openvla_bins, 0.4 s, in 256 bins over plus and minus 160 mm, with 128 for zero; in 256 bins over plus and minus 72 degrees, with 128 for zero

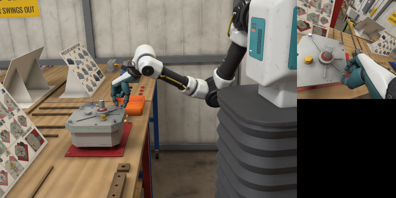R -112 19 1254, -2 97 23, -84 -14 53, 11, tips 15 28 124, 15 66 125, 6 44 74, -10 40 66, -21 39 60. Base. Camera 1442, -4 -94 -32

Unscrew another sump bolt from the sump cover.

128 128 128 128 127 128 15 128 133 128 128 126 129 128 128 128 128 128 128 128 128 128 128 128 128
